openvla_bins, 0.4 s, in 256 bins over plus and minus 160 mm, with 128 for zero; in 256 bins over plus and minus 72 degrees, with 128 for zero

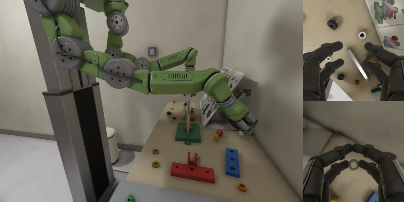R 369 103 554, 67 66 35, 23 26 -94, 0, tips 18 -8 143, 18 5 143, -18 16 146, -18 -16 146. L 255 -48 947, 6 96 28, 70 16 -70, 37, tips 19 26 146, 18 -27 147, -18 -26 147, -18 26 146. Base. Camera 345, -6 -96 -28

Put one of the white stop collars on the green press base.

107 110 140 125 73 112 0 128 128 127 128 127 128 128 127 127 128 128 128 128 128 128 128 128 128 74 128 128 128 128 128 128 128 128 128 128 128 128 128 128 128
